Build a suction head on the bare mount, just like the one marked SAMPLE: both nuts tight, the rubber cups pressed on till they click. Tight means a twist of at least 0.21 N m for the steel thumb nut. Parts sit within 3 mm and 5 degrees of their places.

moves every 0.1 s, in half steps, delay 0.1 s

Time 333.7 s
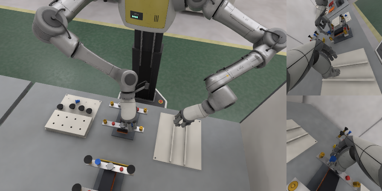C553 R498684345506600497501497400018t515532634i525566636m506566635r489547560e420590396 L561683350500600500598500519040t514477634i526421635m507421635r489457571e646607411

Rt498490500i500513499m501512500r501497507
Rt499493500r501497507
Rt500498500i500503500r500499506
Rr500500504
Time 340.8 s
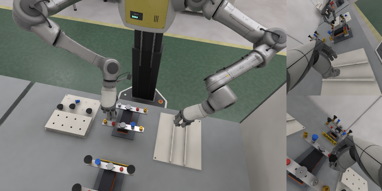C553 R476681358499600500493499400025t515531633i525572635m506572635r489546560e402584404 L561683350500600500598500519040t514477634i526421635m507421635r489457571e646606411

R591460465500492500500t501525491e577478462
R589458464498492500500t501525491e581478467
R589468464498494500500t501525491e578486470
R587484464498494498500t501525491e577498474
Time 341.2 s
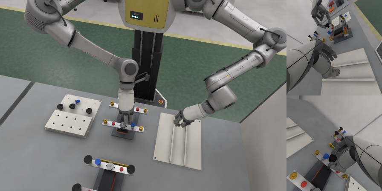C553 R496673349499600500498500400025t515531633i525572635m506572635r489546560e419579396 L561683350500600500598500518040t514477634i526421635m507421635r489457571e646606411

R568506471t501525491
R535532486498498500500t501525491
R509540497498498500500t501525491
R497530504t501525491
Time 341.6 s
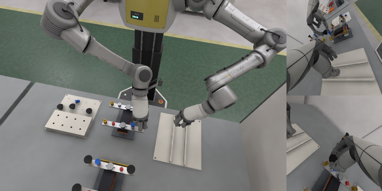C553 R509677344499600500501500400025t515531633i525572635m506572635r489546560e432582392 L561683350500600500598500519040t514477634i526421635m507421635r489457571e646606411

R495516503t500525491
R497510504t500525491
Rt500525491
R500500502t500525491
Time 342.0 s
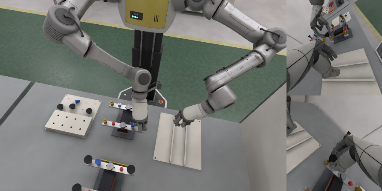C553 R509680344499600499501499400025t515531633i525572635m506572635r489546560e432586392 L560683350500600500598500518040t514477634i526421635m507421635r489457571e646606411

Rt500525491
Rt500525491
Rt500525491
Rt500525491
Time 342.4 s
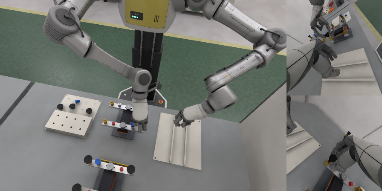C553 R509680344499600499501499400025t515531633i525572635m506572635r489546560e433587392 L561683350500600500598500519040t514477634i526421635m507421635r489457571e646606411

R497498504t500525491
Rt500525491
R497496504t500525491
Rt500525491
R497498504t500525491
Rt499525491
Rt499525491
